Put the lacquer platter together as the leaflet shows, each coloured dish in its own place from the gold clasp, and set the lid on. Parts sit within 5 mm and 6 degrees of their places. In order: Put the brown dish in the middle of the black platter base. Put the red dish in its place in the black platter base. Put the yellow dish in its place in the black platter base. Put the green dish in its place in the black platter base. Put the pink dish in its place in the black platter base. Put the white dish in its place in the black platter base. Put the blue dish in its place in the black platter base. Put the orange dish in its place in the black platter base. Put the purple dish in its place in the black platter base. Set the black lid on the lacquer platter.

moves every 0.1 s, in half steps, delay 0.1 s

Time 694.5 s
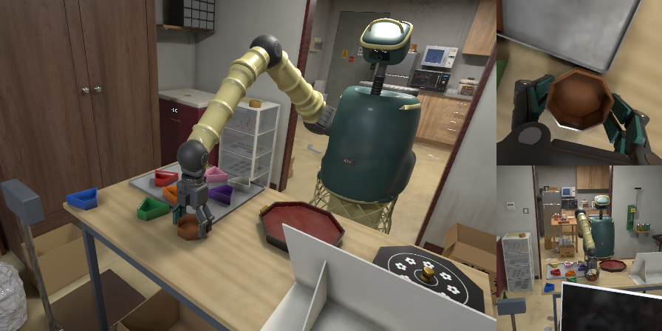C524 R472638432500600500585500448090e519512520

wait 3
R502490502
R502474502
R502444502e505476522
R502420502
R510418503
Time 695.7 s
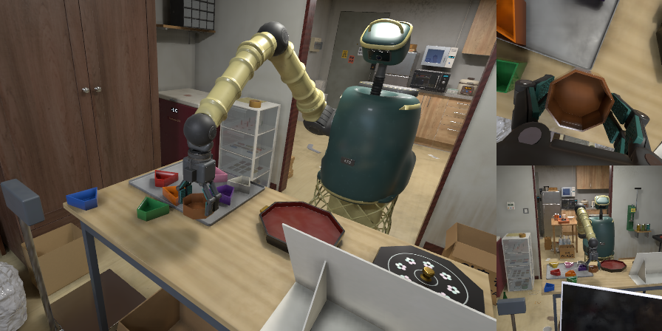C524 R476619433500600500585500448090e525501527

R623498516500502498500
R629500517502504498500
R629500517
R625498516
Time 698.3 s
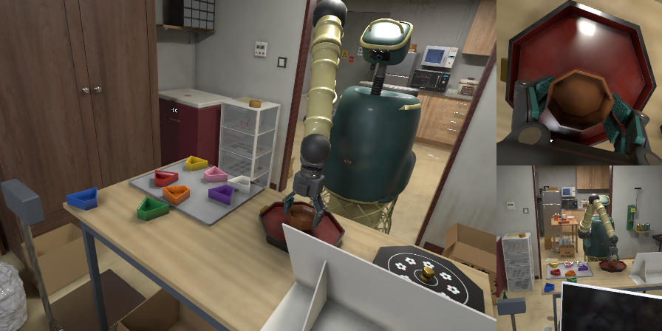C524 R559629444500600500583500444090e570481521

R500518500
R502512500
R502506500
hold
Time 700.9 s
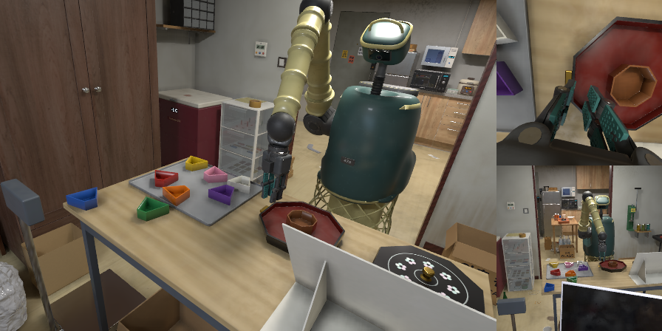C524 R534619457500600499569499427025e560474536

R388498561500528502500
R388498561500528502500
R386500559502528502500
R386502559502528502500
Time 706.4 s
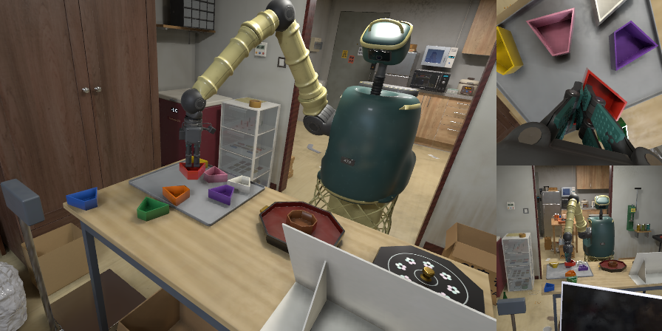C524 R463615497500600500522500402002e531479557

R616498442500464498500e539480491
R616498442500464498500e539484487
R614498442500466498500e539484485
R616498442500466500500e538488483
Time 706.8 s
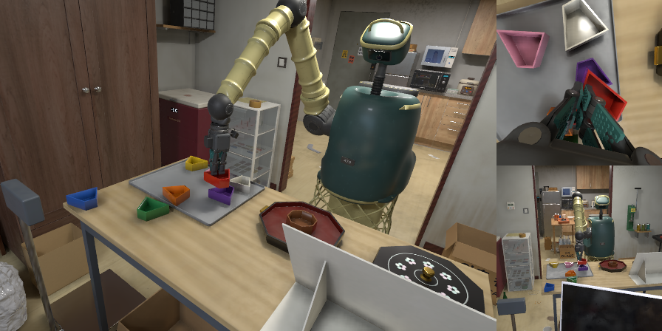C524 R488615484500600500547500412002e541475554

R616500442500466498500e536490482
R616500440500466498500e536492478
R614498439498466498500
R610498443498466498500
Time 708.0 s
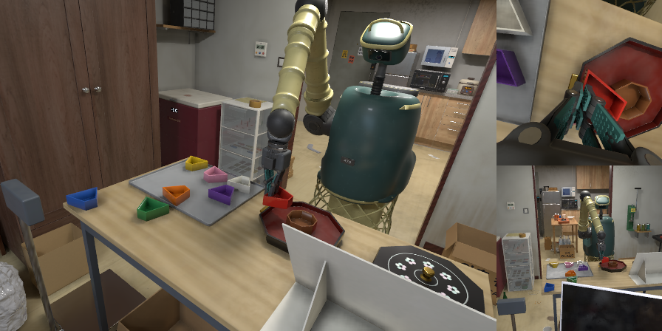C524 R533617461500600500583500444002e557473542

hold
R500512500
R500524500
R500530500
R500528500
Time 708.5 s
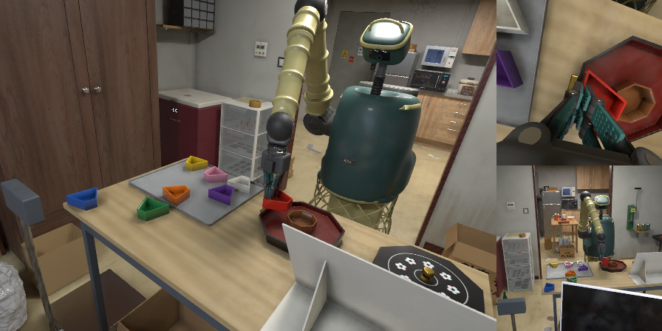C524 R533621461500600500583500444002e556474540

R502528500
R504530500
R504528498
R502524498
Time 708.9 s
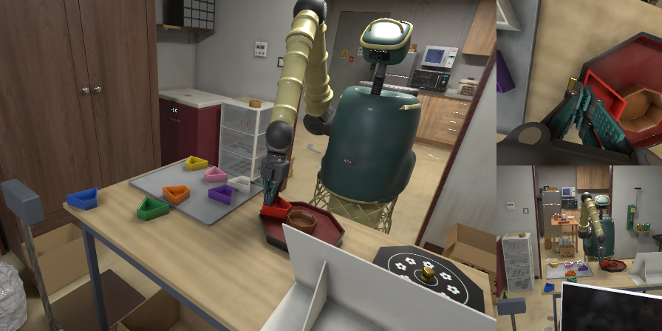C524 R534627461500600500583500444002e555477536

R500518500
R500512500
hold
hold
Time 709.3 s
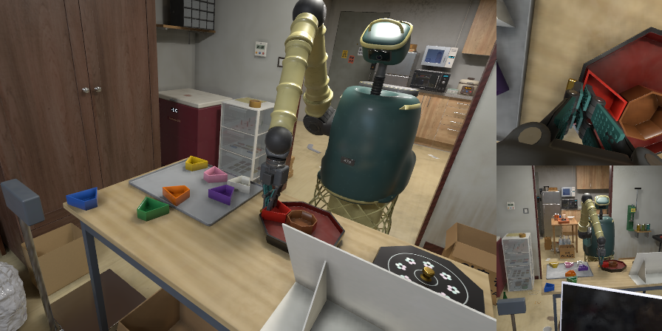C524 R534631461500600500583500444002e554478533

R502500500500500500516
hold
R500500500
hold
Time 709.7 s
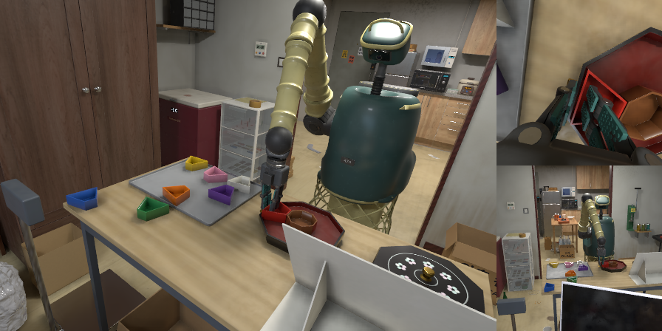C524 R534631461500600500583500444022e555479532

hold
hold
R502488500
R500472500
R500452502
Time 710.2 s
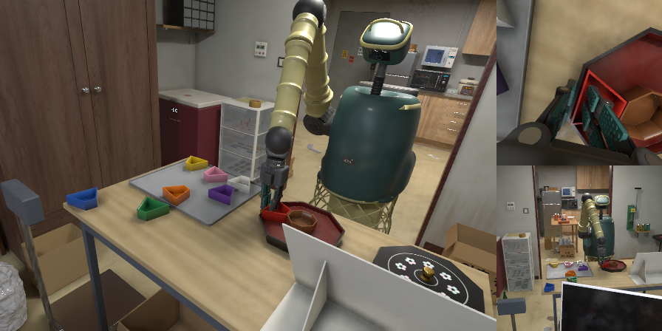C524 R534630461500600500583500444022e555478533

R497442506500504500500
R482456522500510500500
R467478542502518500500
R447494565500528500500e485488542
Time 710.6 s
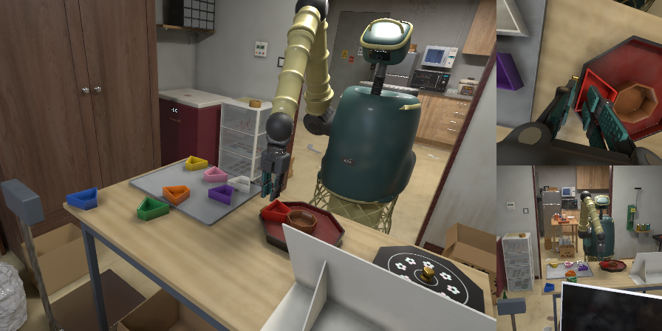C524 R532620463500600500580500441022e557473541

R431498582500538500500e481486548
R424498595500542500500e485486548
R421498598502544500500e489488546
R419500600502546500500e489490544
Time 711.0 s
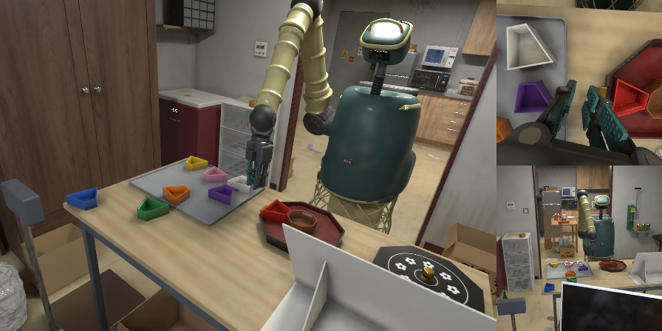C524 R519619480501600499563499422022e554470551

R417500602502546500500
R417500600502544502500
R417500602502546502500
R419500602502546502500
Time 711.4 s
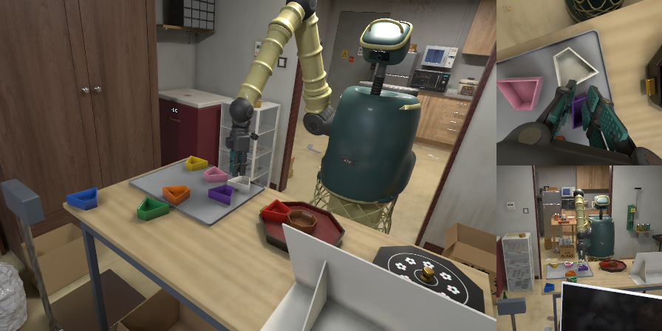C524 R501619501501600499533499406022e550469561

R417500602502546502500
R417500600502544502500
R417500600502544502500
R417498600502546502500e471506530
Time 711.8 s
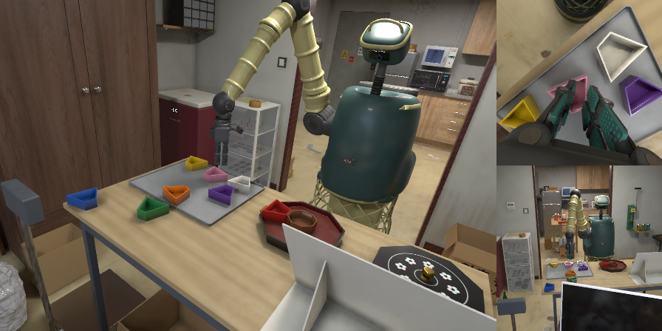C524 R483619523501600499499499400022e546469568

R419498600502546502500e471508528
R422498596502542502500e472510519
R429500585502538502500e475512513
R447498563502530502500e481510506
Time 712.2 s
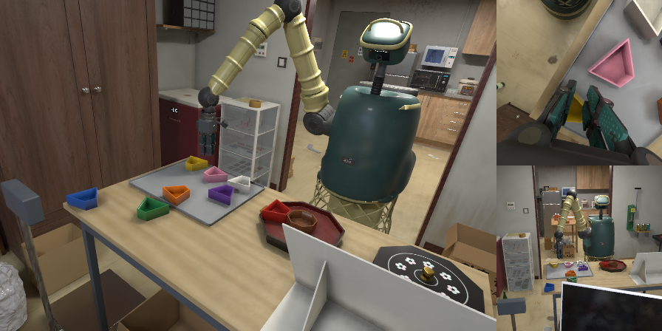C524 R466619545501600499467500406022e539470575

R465500542502520502500e486508502
R484506520e489506495
R495516507e487508491
R498522500500502500500e485510490
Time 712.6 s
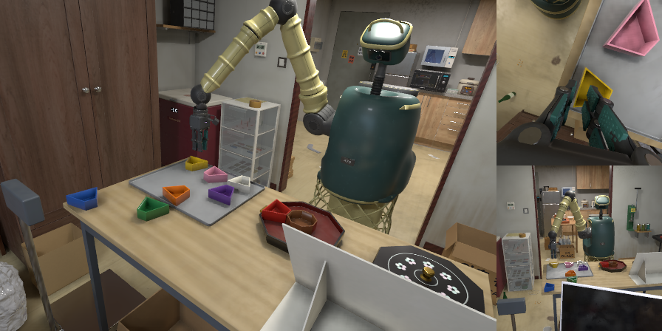C524 R457620555501600500452500412022e535472577

R500522500
R500512500
hold
hold
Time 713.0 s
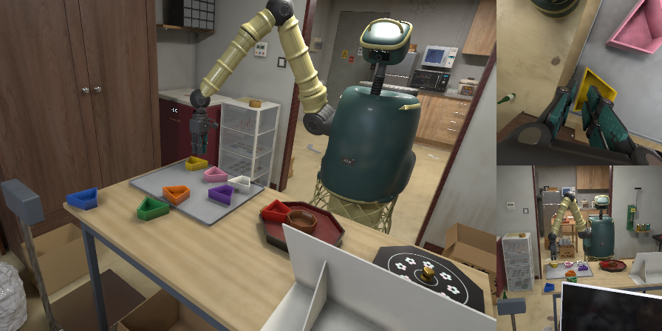C524 R457624555501600500451500413022e532474576

hold
R500510498
R500520498
R500530498
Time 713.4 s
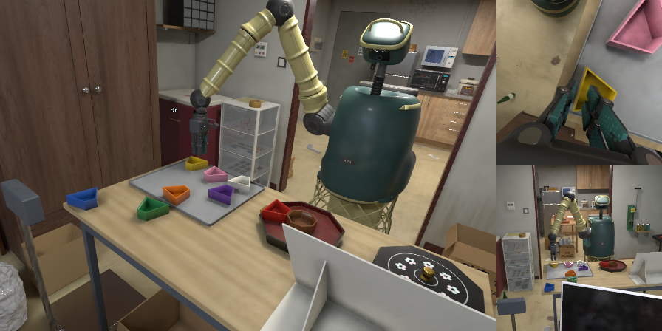C524 R457625555500600500452500413022e532474576

R500534500
R500530500
R502524500
R502516500
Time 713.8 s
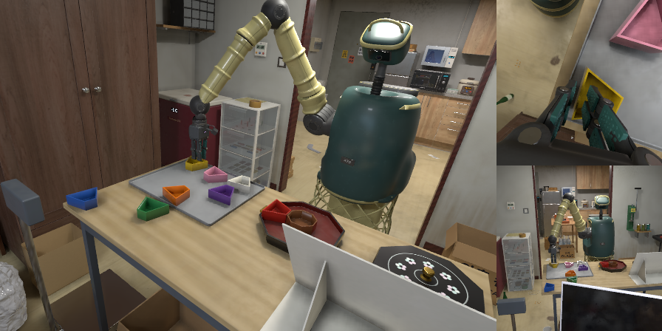C524 R457631555501600500452500413022e527478574

R502508498500500502500
hold
hold
hold
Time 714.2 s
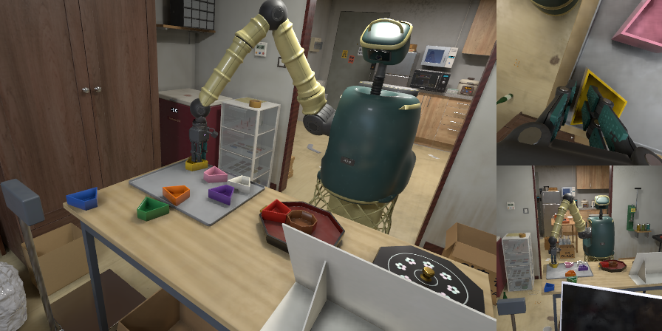C524 R457634555500600500452500413022e526479573

R500500502500500500478
hold
hold
hold
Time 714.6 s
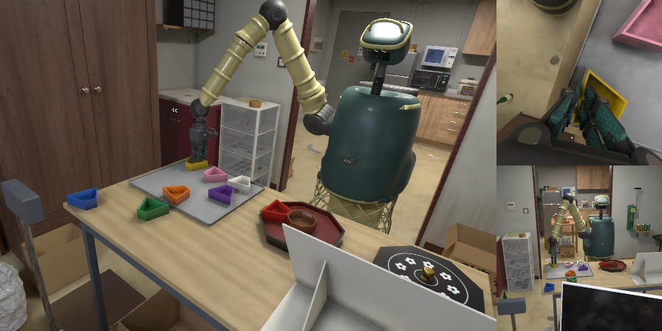C524 R457634555500600500452500413012e526479573

hold
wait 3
R502488498
R502472498
R502442500
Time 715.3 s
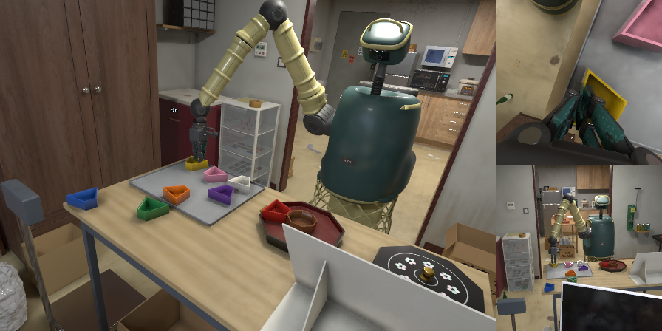C524 R457633555500600500452500413002e526478573

R504418498500498500500
R511422489500490500500
R521442475502480500500
R537470451502464498500e529484511
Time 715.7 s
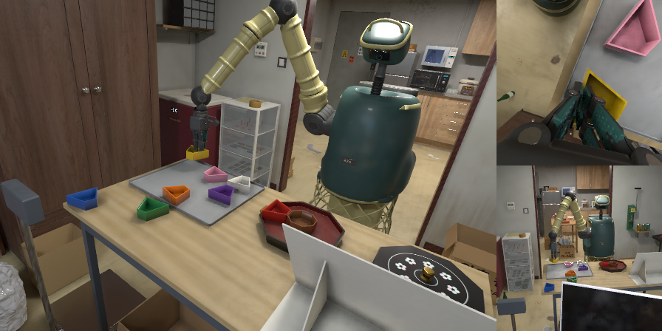C524 R458619554500600499454499411002e536472576

R554490429500446498500e518490514
R567500416500434500500e513492509
R574500405500426500500e511494507
R577498400498422498500e507496505
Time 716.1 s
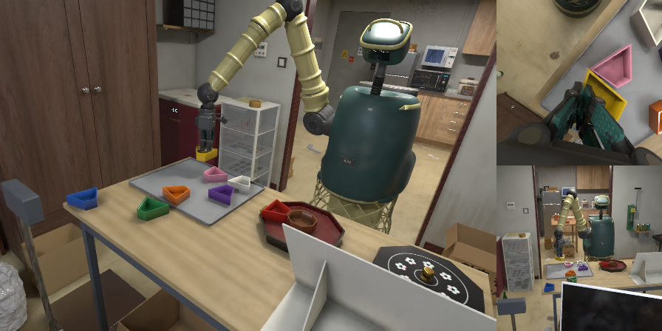C524 R467615543500600501483501401002e542469577

R573498403498424498500e500500504
R573498403498424498500e492502501
R575500401498422498500e485506496
R573500401498424498500e483510490
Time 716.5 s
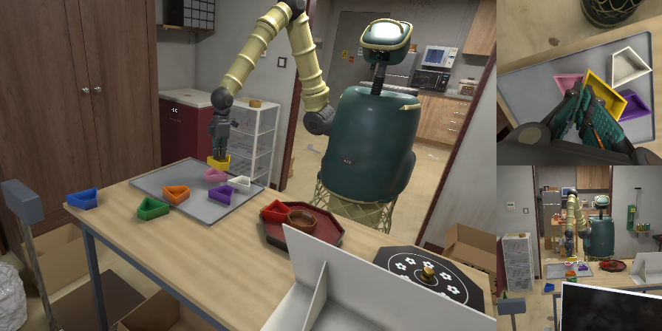C524 R485615519500600501546501411002e543468576

R575500401498424498500e478514486
R575500401498424498500e476516481
R575500401498424500500e473518475
R575500401498424500500e470522469
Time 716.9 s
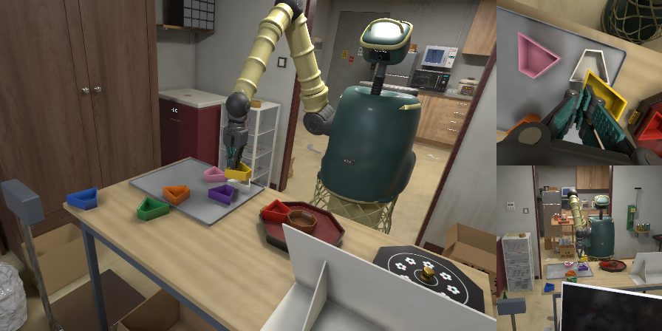C524 R501615498500600501587501450002e540471572

R575502401500422498500e470526463
R573502399500422498500
R575500399498424498500
R575498401498424498500
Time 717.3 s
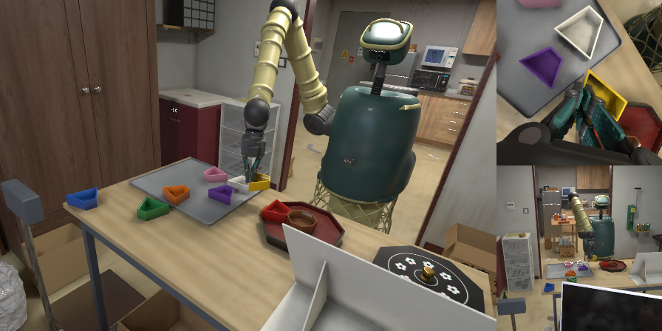C524 R517615477499600501600501506002e535476563

R577500402498424498500
R575502403500424498500
R575502401500424498500
R575502403498424498500e476550432
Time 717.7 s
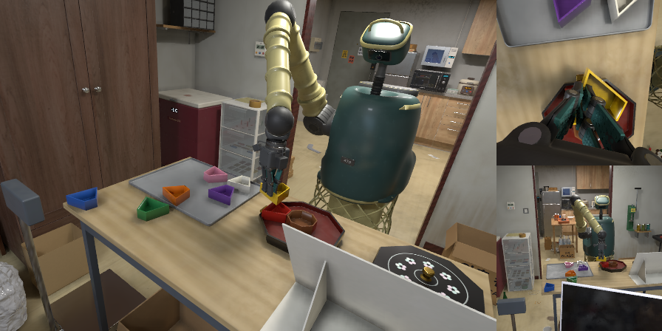C524 R531615458499600501585500553002e531483550

R577502402498424498500
R575502401498424498500
R575502401500424498500
R570502407500428498500
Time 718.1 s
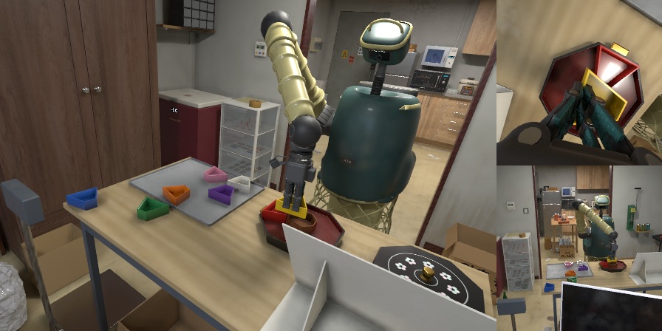C524 R549615435500600500536500593002e528493534

R563500414498434498500
R549502434498450500500
R533506458498466500500e504532461
R516512480498482500500
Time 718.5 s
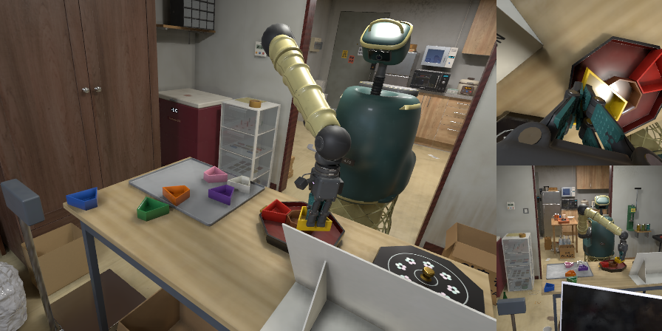C524 R562615417500600501489499599002e529504519

R505516493
hold
hold
hold
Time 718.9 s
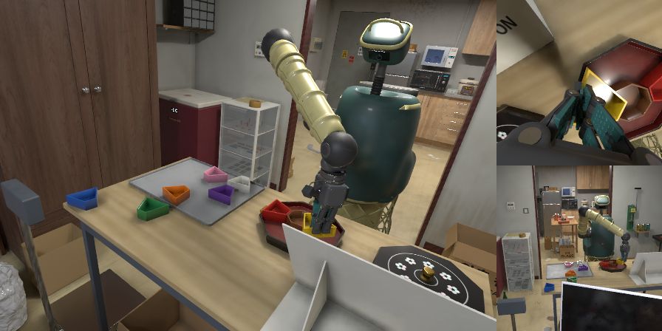C524 R564618414500600500481500598002e529507516

R500500500
hold
hold
hold
R500500500
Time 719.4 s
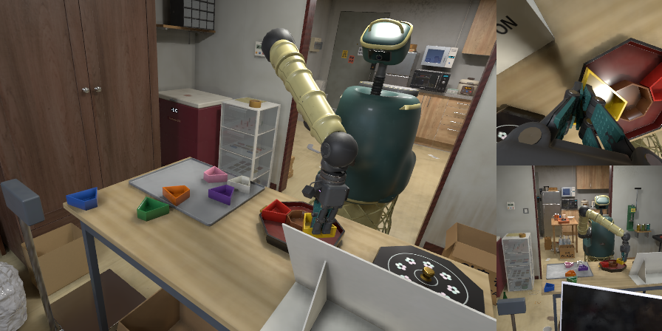C524 R564618414500600500481500598002e529507516

R500502500
hold
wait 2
R500510502
R500520502
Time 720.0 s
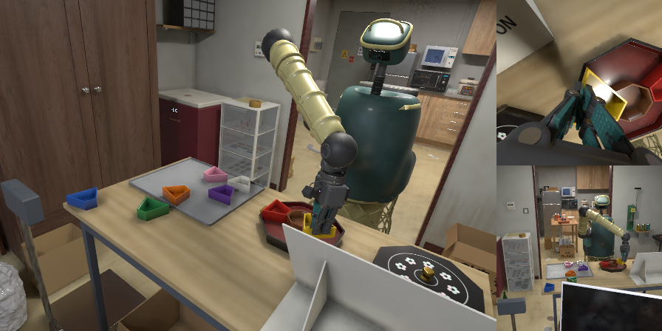C524 R564618414500600500481500598002e529507516

R500528502
R500528500
R500528502
R500528504
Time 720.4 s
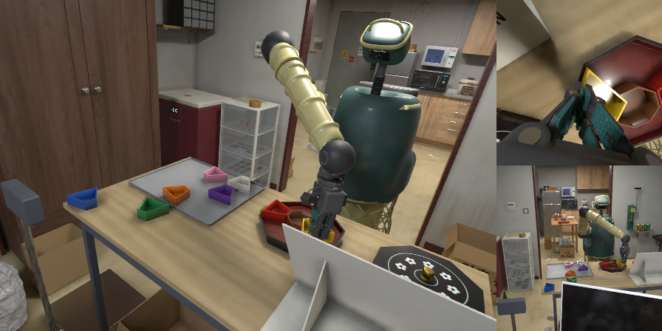C524 R564623414500600500481500598002e529509514

R500528504
R500524502
R500518500
R500510500
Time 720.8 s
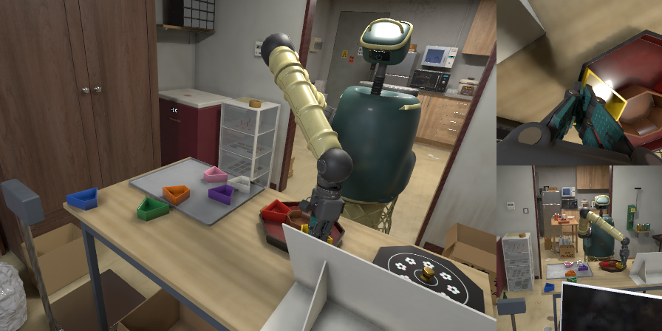C524 R564629415500600500481500598002e529511512

R502504500
hold
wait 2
R500500500500500500516
hold
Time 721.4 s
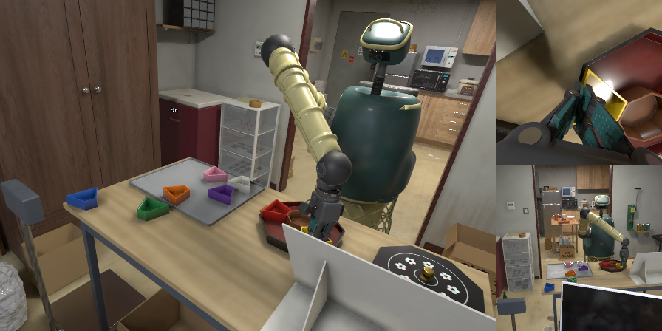C524 R564631415500600500481500598002e529511512

hold
hold
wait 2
R500488500
R500472500
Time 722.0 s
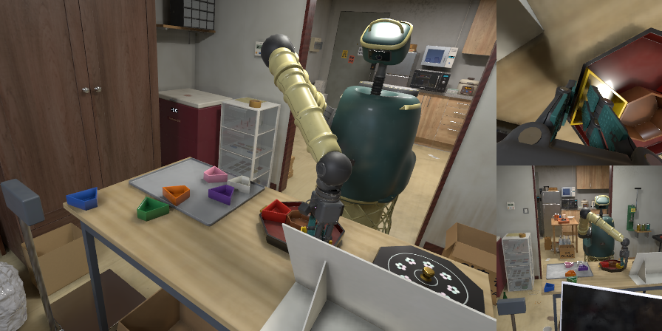C524 R564631415500600500481500598022e529511512

R500450500e494486519
R494442501500502500500e491484523
R473456507500504498500e485484528
R454478517502506498500e477490531
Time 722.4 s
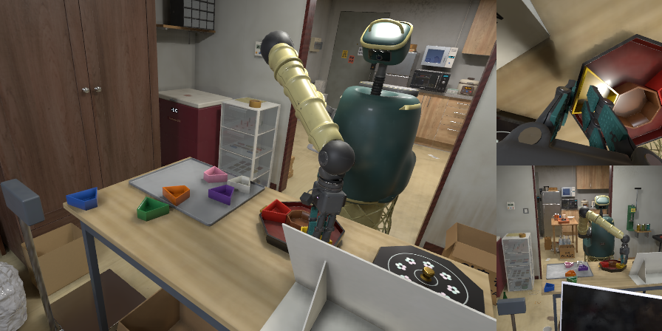C524 R563622415500600500482500598022e528508515

R425494527502512500500e464496540
R399500536500516500500e453500550
R384500542500516500500e446502557
R378498544500516500500e446504559
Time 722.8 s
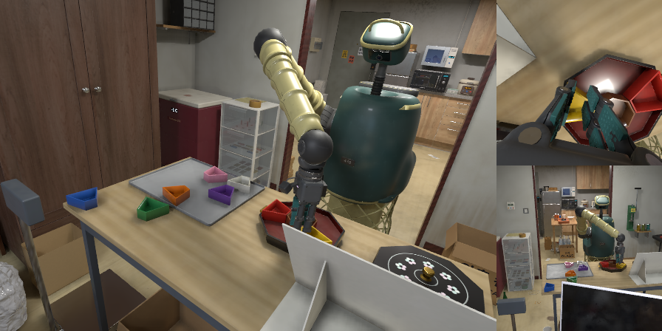C524 R548619420500600500490500599022e521507524

R378498542500516500500e450506558
R378500542500516502500e454508556
R376500543500518502500e456510553
R378500540500518502500e460512551
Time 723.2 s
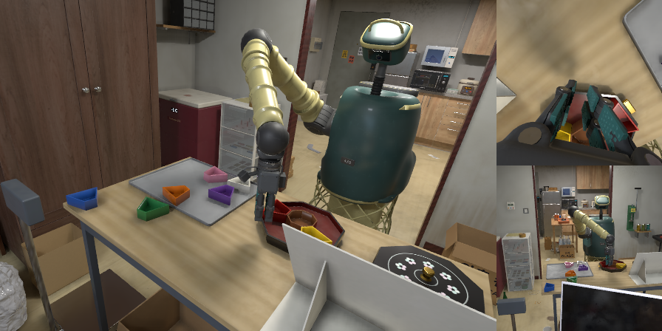C524 R521619430501600500502500600022e509508537

R378500540502518502500e461516549
R380500542502516500500
R378502540500516500500
R378502540500518502500
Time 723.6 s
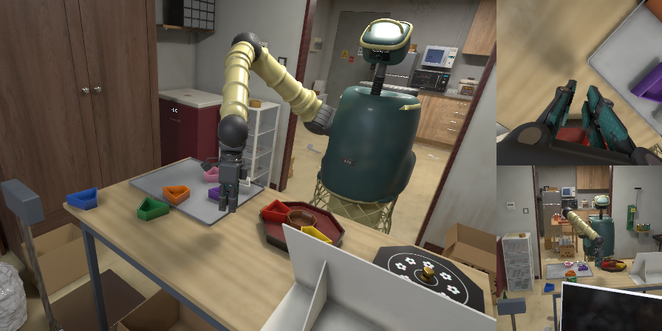C524 R495619439501600500515500599022e500512548

R380500540500518502500
R380498542500516502500e468524536
R380500544500516502500e470528534
R378502544500518502500e473528527
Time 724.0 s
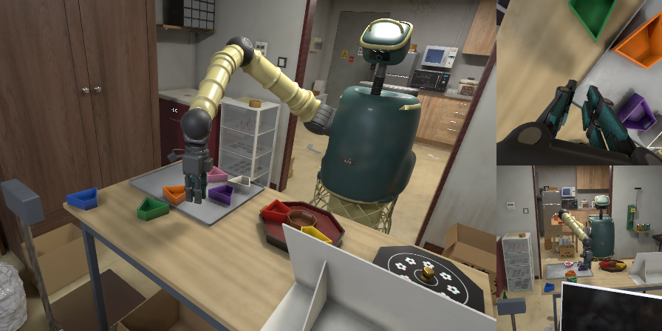C524 R469619448501600500527500596022e494517556

R388500539500516502500e476526521
R397496536500514502500e480524514
R425498527500510502500
R449502516500508502500
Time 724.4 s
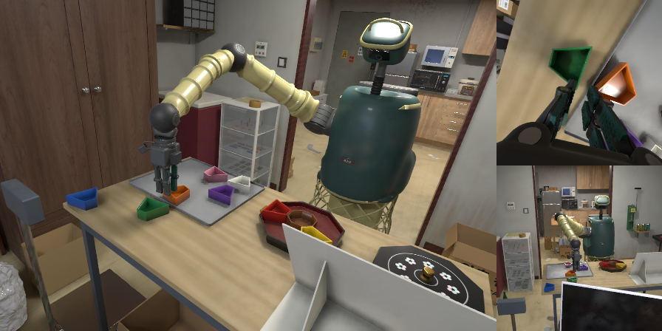C524 R444619457501600500539500592022e488523562

R476512505
R494522501
R502526498
R502524498
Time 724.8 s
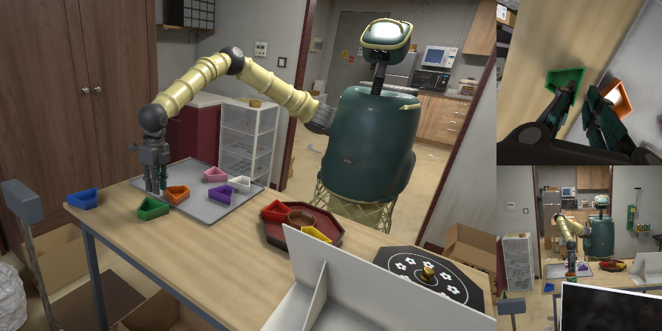C524 R437622459500600500542500591022e487525562

R502514500
R502502500500500500500
hold
R502498500
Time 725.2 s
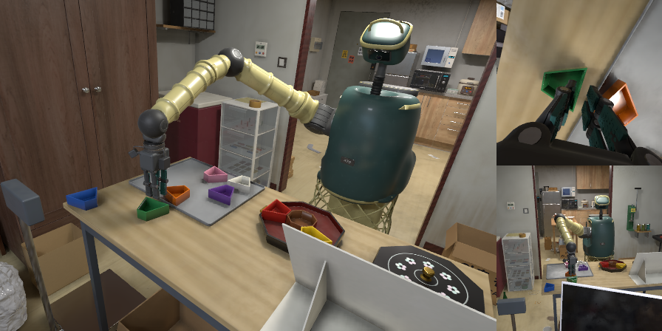C524 R437625459500600500542500591022e486527561

R502502500
R502508500
R502518500
R502528500
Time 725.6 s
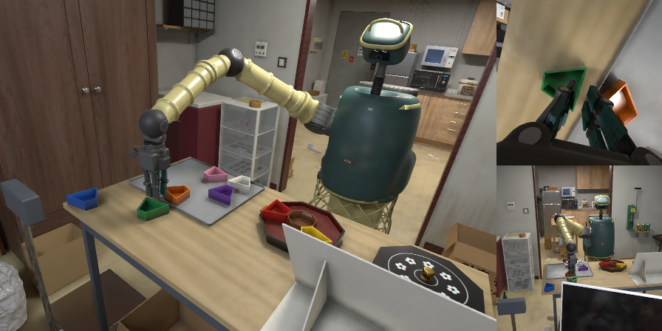C524 R437626459500600500542500591022e486527561

R500532500
R500530500
R500524500
R502514500
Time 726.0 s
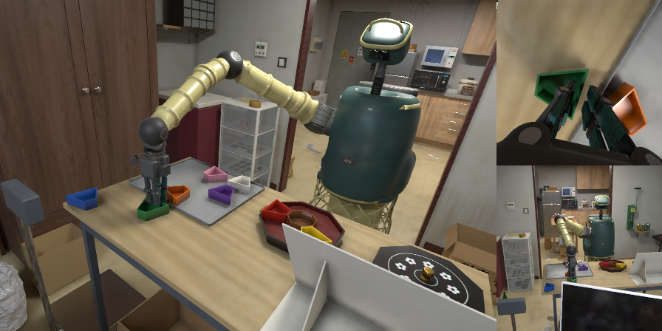C524 R437632459500600500542500591022e485529559

R502506500
hold
R502500500500500500478
hold
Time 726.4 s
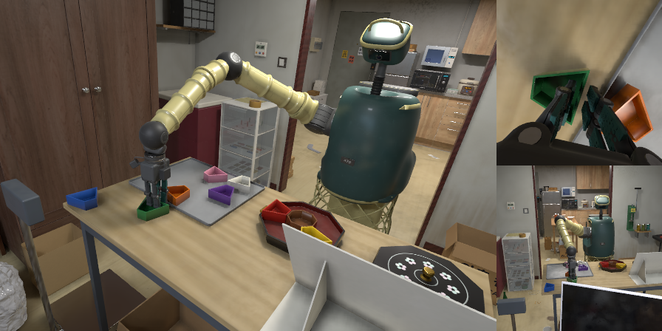C524 R437635459500600500542500591022e485530559

hold
hold
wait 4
R502496500
hold
